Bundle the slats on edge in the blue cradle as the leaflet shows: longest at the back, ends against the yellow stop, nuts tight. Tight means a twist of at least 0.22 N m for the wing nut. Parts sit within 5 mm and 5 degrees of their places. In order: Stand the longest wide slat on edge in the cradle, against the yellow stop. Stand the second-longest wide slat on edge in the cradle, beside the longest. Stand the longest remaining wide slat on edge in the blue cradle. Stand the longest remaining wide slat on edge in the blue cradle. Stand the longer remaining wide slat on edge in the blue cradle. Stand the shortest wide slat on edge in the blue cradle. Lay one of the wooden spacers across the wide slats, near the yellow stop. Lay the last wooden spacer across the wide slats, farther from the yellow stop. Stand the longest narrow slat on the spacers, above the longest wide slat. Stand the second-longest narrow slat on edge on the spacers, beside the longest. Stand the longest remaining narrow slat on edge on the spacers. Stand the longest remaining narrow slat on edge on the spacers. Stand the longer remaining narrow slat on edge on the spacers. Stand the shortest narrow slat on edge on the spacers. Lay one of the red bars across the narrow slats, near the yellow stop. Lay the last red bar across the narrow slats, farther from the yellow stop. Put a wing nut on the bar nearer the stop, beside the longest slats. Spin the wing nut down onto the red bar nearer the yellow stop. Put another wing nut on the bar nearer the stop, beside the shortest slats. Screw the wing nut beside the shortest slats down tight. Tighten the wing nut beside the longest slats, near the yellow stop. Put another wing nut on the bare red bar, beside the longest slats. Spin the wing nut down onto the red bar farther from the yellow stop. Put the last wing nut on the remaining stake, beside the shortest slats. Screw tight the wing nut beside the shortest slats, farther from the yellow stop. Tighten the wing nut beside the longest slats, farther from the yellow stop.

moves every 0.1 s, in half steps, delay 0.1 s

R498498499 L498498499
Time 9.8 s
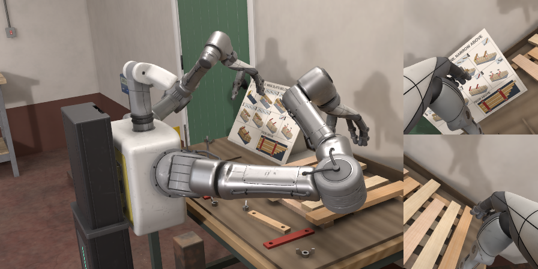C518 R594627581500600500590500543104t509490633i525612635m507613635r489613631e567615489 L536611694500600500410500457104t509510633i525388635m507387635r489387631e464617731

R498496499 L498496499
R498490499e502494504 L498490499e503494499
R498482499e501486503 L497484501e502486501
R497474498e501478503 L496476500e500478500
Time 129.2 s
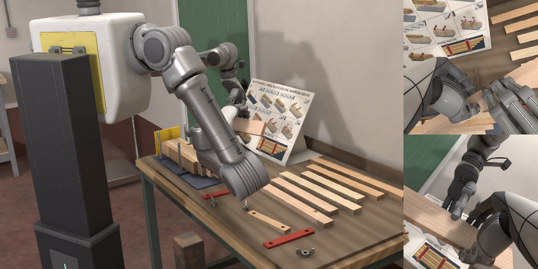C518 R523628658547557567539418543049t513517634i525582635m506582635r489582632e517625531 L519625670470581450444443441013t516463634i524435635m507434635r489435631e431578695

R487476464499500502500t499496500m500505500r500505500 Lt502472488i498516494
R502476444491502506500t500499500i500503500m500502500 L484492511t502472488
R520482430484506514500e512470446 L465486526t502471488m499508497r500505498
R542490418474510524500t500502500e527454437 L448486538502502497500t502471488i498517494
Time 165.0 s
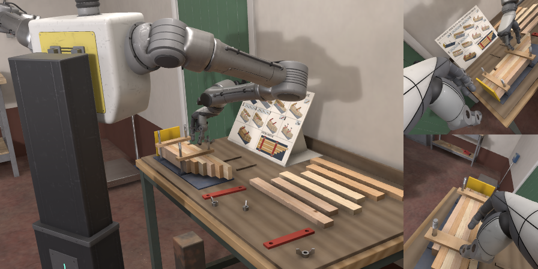C518 R484643678475596488455499589023t514523634i516577635m507549572r489545565e560576591 L414604731501599489401500487039t514477634i524422636m507421636r489421631e315523697

R499480497m500499506
Rr500500503
Rm500500502
hold
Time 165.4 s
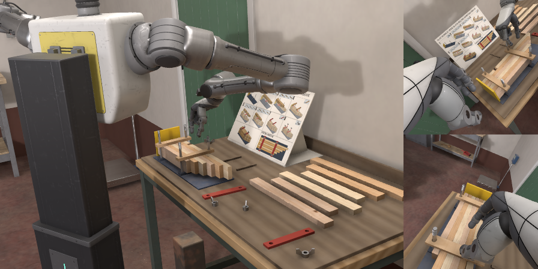C518 R484639678474596487454500589021t514524634i517577636m507547579r489544571e560574592 L414604731501599489401500487039t514477634i524422636m507421636r489421631e315523697

hold
Rt499494501i501508501m499501506r500499503
Rt497482502i502517502m498510531r499497520
Rt495472501i506528501m498539551r498520549
Rt496472498i505523499m498562546r497557556
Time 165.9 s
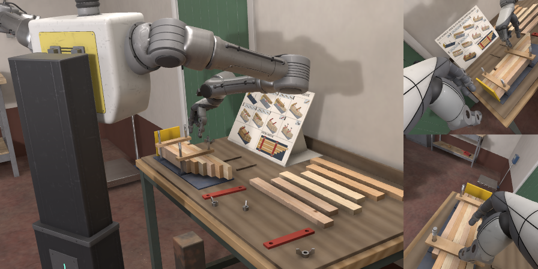C518 R484639678474596487454500589050t511508636i519595638m505555611r489541594e560574592 L414604731501599490401500487039t514477634i524422636m507421636r489421631e315523697

Rt497481497i506517497m501548525r500571538
Rm502528504r501546512
Rm502512500r502519499
Rr501507499
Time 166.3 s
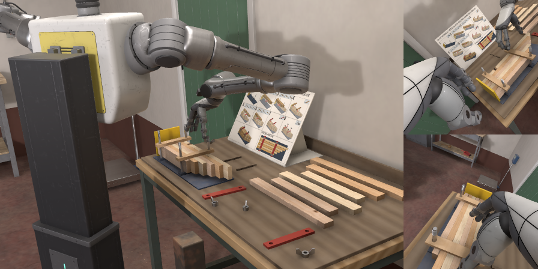C518 R484639678474596487454500589101t509490633i524608636m506607635r489607632e560574592 L414604731501599490401500487039t514477634i524422636m507421636r489421631e315523697

hold
R509496494500502500500t501505501i500502499m500495500r500497500
R527490486501508498500t501508501i500498499m500490500r500491500
R554484477501516498500t502511501i500495499m500488500r500489500
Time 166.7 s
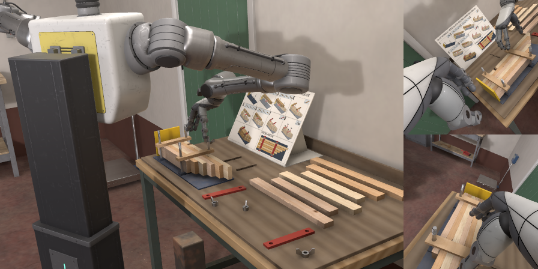C518 R486638677475596488456500590097t509494634i524607636m506607635r489607632e561573589 L414604731501599489401500487039t514477634i524422636m507421636r489421631e315523697

R585478466501526498500t502511500i501493499m500489500r500490500
R607474456499534497500t502510500i501492499m500489500r500490500
R621472453500538496500t502509500i500491500m500489500r500490500
R624476452500538496500t502510500i500490500m500489500r500489500
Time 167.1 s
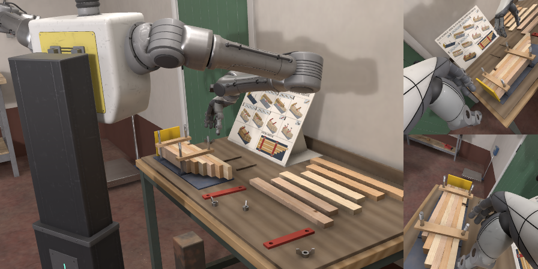C518 R507633670475597494478500598072t511507634i525597635m506593635r489594632e567568571 L414604731501599490401500487039t514477634i524422636m507421636r489421631e315523697

R624482452500538496500t502510500i500489500m500489500r500489500e515456411
R624486452499538494500t502510500i500489500m500489500r500489500e510454419
R624492452497538493500t502510500i500489500m500495500r500495500
R626496453498538496500t500502500i500495500m500496500r500495500
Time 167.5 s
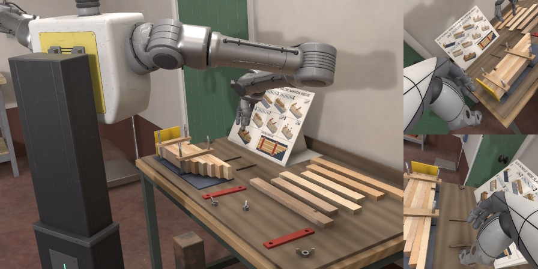C518 R533630660477597500505501600047t513519634i525584635m506580635r489582632e569560552 L414604731501599490401500487039t514477634i524422636m507421636r489421631e315523697

R626500453498540496500t500502500i500495500
R627500452499540494500t500501500i500499500
R624502452497540493500t501512498i499493499m500496499
R624502452497540493500t500501500i500499500m501500500
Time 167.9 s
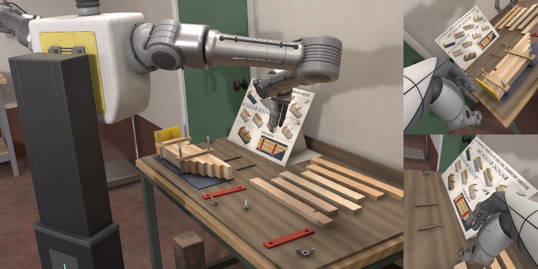C518 R559630651481598505533502594039t514523634i525579635m506578635r489579632e568554539 L414604731501599490401500487039t514477634i524422636m507421636r489421631e315523697

R623506454497540493500t500499500m500501500
R621516453499538494500t499496501
R620528455498538496500e496508488
R617540455496538495500e497520498
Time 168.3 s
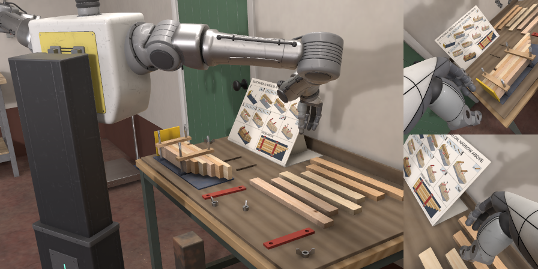C518 R585634642485599508558502581040t514523634i525579635m506579635r489579632e567553534 L414604731501599490401500487039t514477634i524422636m507421636r489421631e315523697

R611554458496536495500e497534508
R605566459497534493500e496550514
R599578462496532495500e495560523
R593582464498530496500e494566529
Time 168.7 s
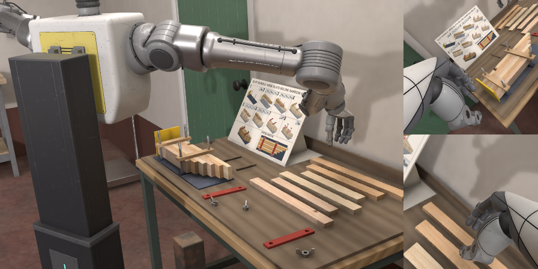C518 R609647633489599509576503565040t514523634i525579635m506579635r489579632e566561536 L414604731501599490401500487039t514477634i524422636m507421636r489421631e315523697

R588582468498530496500
R575574471498526496500
R547560482498516496500
R520542491498508496500
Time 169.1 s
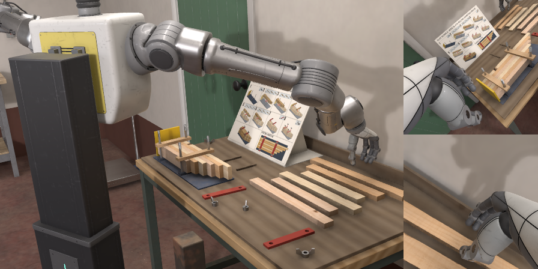C518 R624662628491599509586503550040t514523634i525579635m506579635r489579632e564572542 L414604731501599490401500487039t514477634i524422636m507421636r489421631e315523697

R504522498
hold
hold
R496498500501500498500
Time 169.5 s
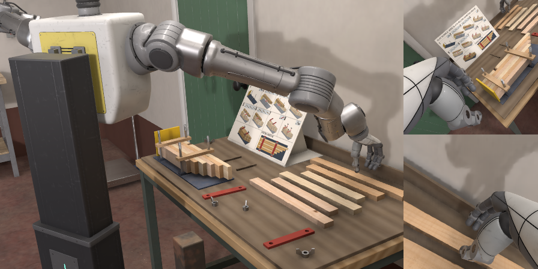C518 R625665627493599508587502549040t514523634i525579635m506579635r489579632e563575543 L414604731501599490401500487039t514477634i524422636m507421636r489421631e315523697

hold
hold
R496516502501500498500
R493532503502500497500
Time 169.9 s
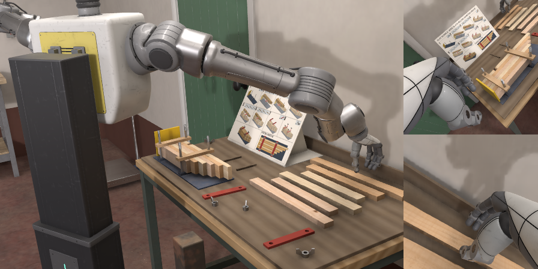C518 R625666628494599509587501549040t514523634i525579635m506579635r489579632e563576543 L414604731501599490401500487039t514477634i524422636m507421636r489421631e315523697

R493536500
R496528500
R498524499
R498522499
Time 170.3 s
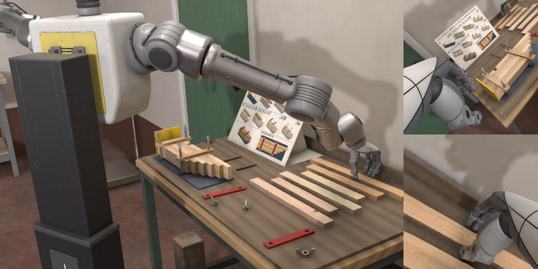C518 R624673628494599509587500549040t514523634i525579635m506579635r489579632e561582545 L414604731501599490401500487039t514477634i524422636m507421636r489421631e315523697

R498512499
hold
hold
hold
hold
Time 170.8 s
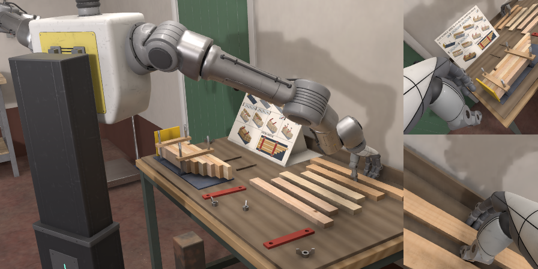C518 R624675628495599509587500549040t514523634i525579635m506579635r489579632e560584546 L414604731501599490401500487039t514477634i524422636m507421636r489421631e315523697

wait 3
Rt501504500i500497500m500497500r500496500 L512500491499498502500t499503500i500497500m500497500r500497500
R497500501t501506500i500495500m500495500r500494500 L530502481500496504500t499507500i500493500m500494500r500493500
R498500499r500494500 L554506470497492508500t499508500i500492500m500493500r500492500
Rt500500499i500495500m500495500r500497500 L572510460495490511500
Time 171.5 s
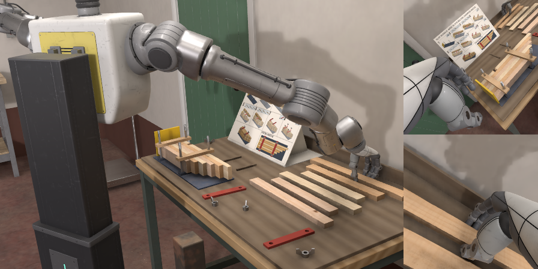C518 R624675628495599509587500549033t514526635i525575635m506575635r489575632e560584546 L420605727499599488401497484051t513482634i524416636m507416636r489415631e318525701

Rt501507498i500497499m500499499r500497499 L585512454494490513500
R498498499t502521494i499491497m500496498r500496499 L592510451495488511500
Rt504534489i498486495m500494497r500495499 L593510449495488511500
R497492498t504535488i498484495m500492497r500495499 L591510448496488514500
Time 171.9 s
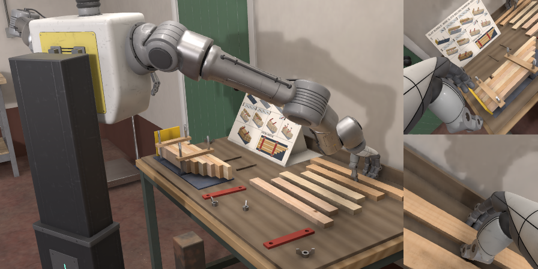C518 R624675628495599509587500549031t515527634i525574635m506574635r489574632e560584546 L439607718490598484404486476055t513485634i524413636m507414636r489413631e333532711

R497470498t503533488i498483495m500491497r500494498 L590512450496488514500
R493446496t503532488 L593512449495488511500e612528539
R470432484501500498500t503532488e510452454 L591510448495488511500
R440432468t503532489i499482495e505448435 L590510450494488513500
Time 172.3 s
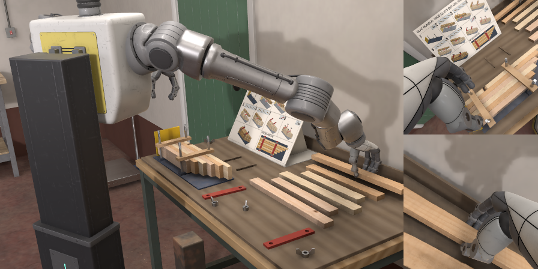C518 R622667627495599509587499549030t515528634i524574635m506575635r489574631e562578540 L458610708482596479408476468055t513485634i524413636m507414636r489413631e356538720

R410434451501500498500t503532489e494446414 L588510449494486513500
R392436442501500498500t503532489e488446410 L590510450494486513500
R383438439503498499500t503532488e482442411 L592510451497488512500
R382440441503498499500t503532488e483436426 L590512450497488512500
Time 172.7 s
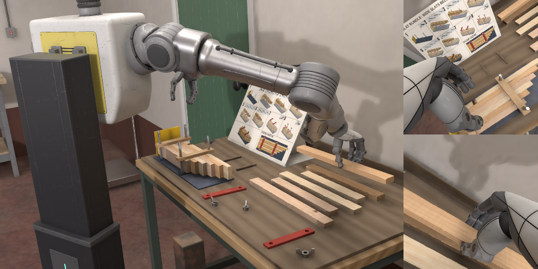C518 R603653616498599511587496549030t515528634i525574635m506574635r489574631e559566520 L477612697474593472415465461055t513485634i524413636m507414636r489413631e382542722

R380440442503498499500t503532488 L590512450495488511500
R380440447504498498500t503532488 L591510453495488511500
R375442458506498494500t503532488 L588512453494488513500
R369442473506496490500t503532488 L589510452494488513500
